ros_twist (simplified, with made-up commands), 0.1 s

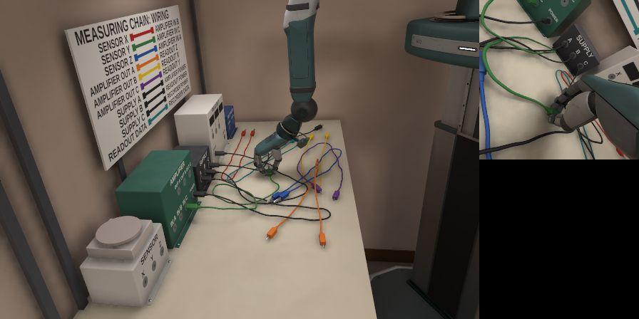R 447 -282 16, -6 -13 -99, 90 -44 0, 8, tips 14 34 124, 22 55 125, 10 57 124. Base. Camera 816 674 567, -25 -86 -44, -94 32 -9

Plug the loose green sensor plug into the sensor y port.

twist: {linear: {x: 0.009, y: 0.016, z: 0.003}, angular: {x: 0.00, y: 0.00, z: 0.00}}
gripper: {position: 0.000}
thumb: {thumb_x: 0.013, thumb_y: -0.002, thumb_z: -0.005}
index: {index_x: 0.000, index_y: 0.000, index_z: 0.000}
middle: {middle_x: 0.000, middle_y: 0.000, middle_z: 0.000}
cmd_vel: {linear: {x: 0.000, y: 0.000}, angular: {z: 0.00}}
